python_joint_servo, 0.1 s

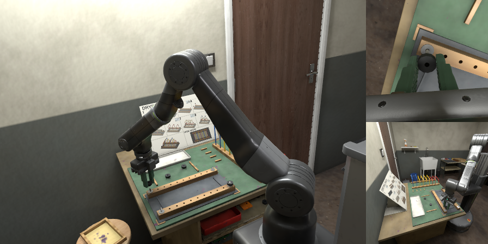R joints -39 48 79 0 53 -167, 525 291 85, 0 0 -100, 43 -90 0, 24. Torso joints 459. Base. Camera -362 469 690, 86 -35 -37, -41 -91 -10
arm.servo_j([-0.677, 0.834, 1.376, 0.002, 0.933, -2.914])
arm.gripper.move(0.024)
torso.move(0.459)
base.move(0.000, 0.000, 0.000)

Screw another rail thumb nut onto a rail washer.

arm.servo_j([-0.680, 0.844, 1.380, 0.002, 0.921, -2.951])
arm.gripper.move(0.000)
